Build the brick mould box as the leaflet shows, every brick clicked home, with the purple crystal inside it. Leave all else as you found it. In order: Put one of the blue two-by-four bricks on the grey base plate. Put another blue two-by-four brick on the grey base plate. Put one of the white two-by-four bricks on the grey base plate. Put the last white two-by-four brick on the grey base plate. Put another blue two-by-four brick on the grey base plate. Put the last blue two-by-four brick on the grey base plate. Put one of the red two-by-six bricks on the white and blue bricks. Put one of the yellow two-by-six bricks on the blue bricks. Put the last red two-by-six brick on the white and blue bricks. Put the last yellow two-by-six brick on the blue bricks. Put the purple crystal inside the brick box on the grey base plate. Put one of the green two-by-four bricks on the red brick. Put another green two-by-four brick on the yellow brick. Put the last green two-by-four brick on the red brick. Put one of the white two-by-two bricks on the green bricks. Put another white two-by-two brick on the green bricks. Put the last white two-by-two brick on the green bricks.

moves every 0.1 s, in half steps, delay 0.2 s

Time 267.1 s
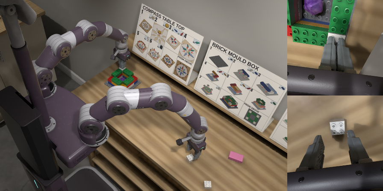C548 R565847462501600500451500587044e518738460 L474845613500600500426501567006e433747574

L494514499
L494516499
L494518499
hold
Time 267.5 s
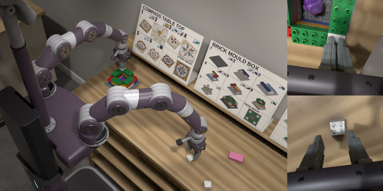C548 R565847462501600500451500587044e518739460 L474846613500600500426500567006e433748574

hold
L497502500500500500500
L494500499
L496494498
L496486498
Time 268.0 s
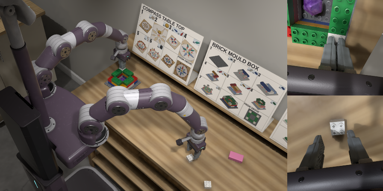C548 R565848462501600500451500587044e518739460 L474845613500600500426500567006e433748574

L496486498500500500500
hold
hold
L498498501
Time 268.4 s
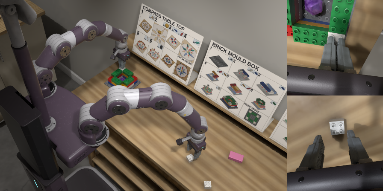C548 R565847462501600500451500587044e518738460 L474844613500600500426500567006e433746573

L497496500500500500536
L498486494
L502478483
L507480460
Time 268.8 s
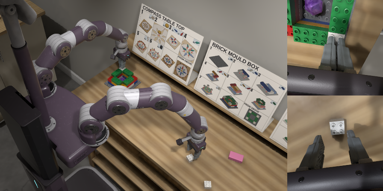C548 R565847462500600500451500587044e518738460 L474844613500600500426500567006e433746573

L512488436
L516496418500498500500
L518498411500496500500
L518498408499494498500
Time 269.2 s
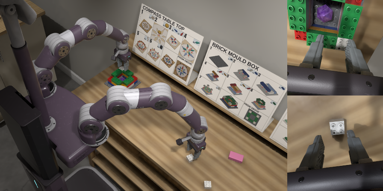C548 R565847462501600500451501587044e518738460 L476840605500600500426500567042e434740568

L518498411497494500500
L518498411
L519498410500496500500
L517500410500494500500
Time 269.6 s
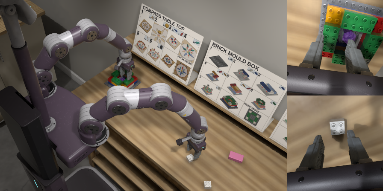C548 R565847462500600500451500587044e518738460 L481840586500600500424500564042e437735558

L518502411
L518508414497496500500
L515518421497496500500
L509536448
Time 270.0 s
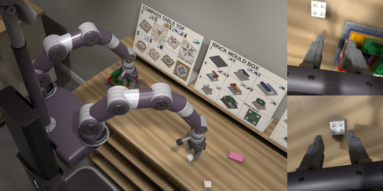C548 R565847462500600500451500587044e518738460 L485840567500600501422499562042e441733547

L502548476500498500500
L500546493
L499532498499498498500
L498516501
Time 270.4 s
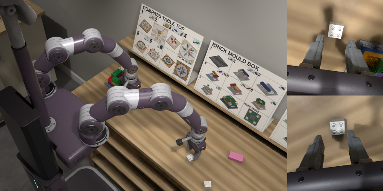C548 R565847462501600500451500587044e518738460 L488849555499600500420499560042e446739542

L496504501
hold
hold
L497504500500500500494
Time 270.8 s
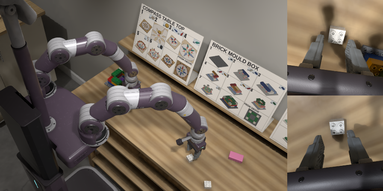C548 R565847462501600500451500587044e518738460 L488852555500600500420500560042e446741542

L494510499
L493514498
L492518499
L494516499
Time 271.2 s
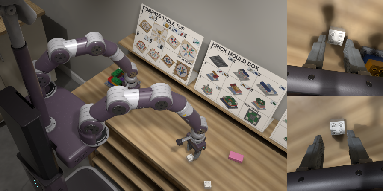C548 R565847462501600500451500587044e518738460 L488853555500600500420500560036e447741542

L496512501499498498500
hold
hold
hold
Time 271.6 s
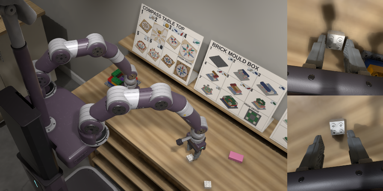C548 R565847462501600500451500587044e518738460 L487857554500600500419500559036e447744542

hold
hold
hold
L500498500
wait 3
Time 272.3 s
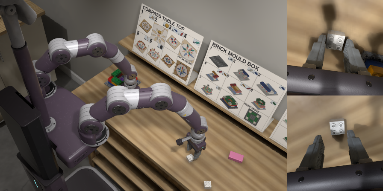C548 R565847462501600500451500587044e518738460 L488857555500600499419501559036e447744543

hold
L496500498
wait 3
L496498501502500499496
hold
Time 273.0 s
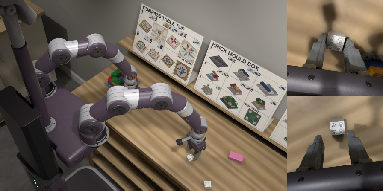C548 R565847462501600500451500587044e518738460 L487857554500600499419501559036e447744542

L497498500500500500496
hold
L498498501500500500496
hold
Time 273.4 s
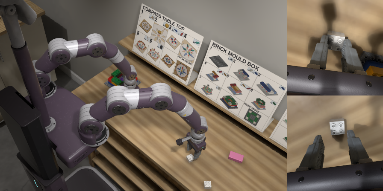C548 R565847462501600500451500587044e518738460 L487857554500600500419500559028e447744542

L497498500500500500496
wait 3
L497494500
L497490500
L497486500
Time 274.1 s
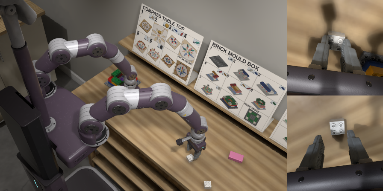C548 R565847462501600500451500587044e518738460 L487857554500600500419500559025e447744542

L497484500
L497488500
hold
hold
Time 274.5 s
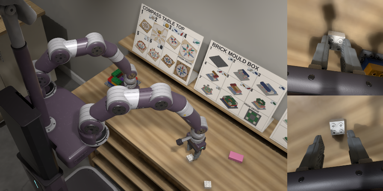C548 R565847462501600500451500587044e518738460 L487855554500600500419500559025e447742542

hold
L497484502
L497470502
L496454501
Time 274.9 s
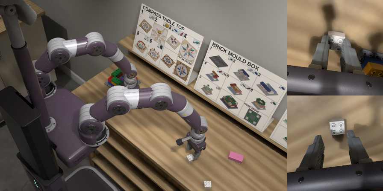C548 R565847462501600500451500587044e518738460 L487854554500600500419500559025e447742542

L497442502
L498436511500502500500
L502438526500504500500
L505460546500506503500
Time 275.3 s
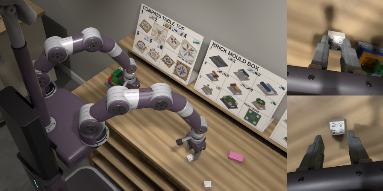C548 R565847462500600500451500587044e518738460 L487844555501600500419501559025e444735541

L507482565500506503500
L508496574500504500500
L510498576502504499500
L508498574502504499500
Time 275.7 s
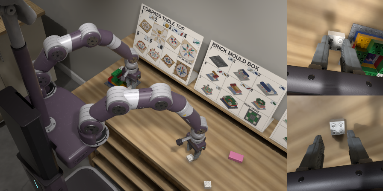C548 R565847462501600500451500587044e518738460 L489837568500600499422500562025e441733548

L507500575502506499500
L506500578
L506500578502504499500
L505500566
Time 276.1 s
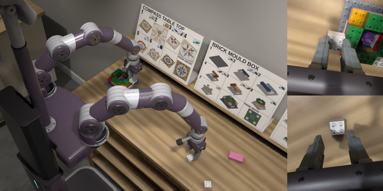C548 R565847462501600500451500587044e518738460 L491837582500600499424500565025e442737554

L504502552502502499500
L501508532
L499512516
L498510504
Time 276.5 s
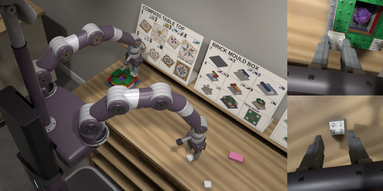C548 R565847462501600500451501587044e518738460 L492837595500600499425500566025e442744562

hold
hold
hold
hold
L496498501
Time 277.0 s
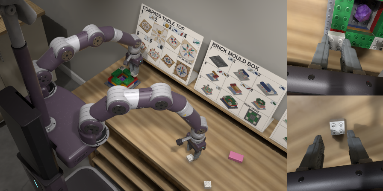C548 R565847462501600500451500587044e518738460 L492839596500600500425500566025e442746563

L497500502
L497502502
L496504501
L496508501
L497510500
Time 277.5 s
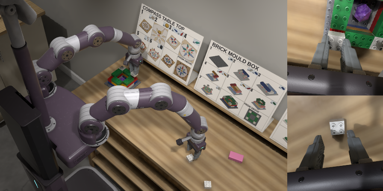C548 R565847462501600500451500587044e518738460 L492840597500600500425500566025e442747563

L497510500
L497510500
L494508499
L494506499
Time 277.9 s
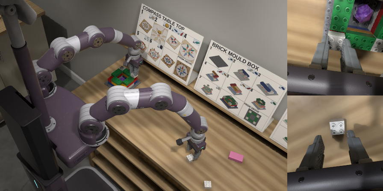C548 R565847462501600500451500587044e518738460 L492842597500600500425500566025e443748564

L496506501
hold
hold
hold
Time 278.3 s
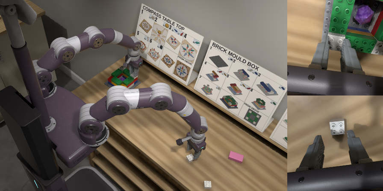C548 R565847462501600500451500587044e518738460 L492844597500600500425500566025e443750564

hold
L496500498
L494502499
L494502499
hold
L497502500
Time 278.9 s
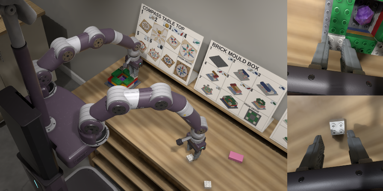C548 R565847462501600500451500587044e518738460 L491845597500600500425500566025e443750564

L497502500
L497502500
L499502498
hold
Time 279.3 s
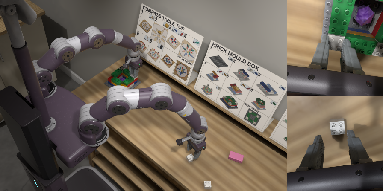C548 R565847462501600500451500587044e518738460 L491845597500600500425500566025e443750564

hold
hold
L497500500500500500514
L497500500500500500506
hold
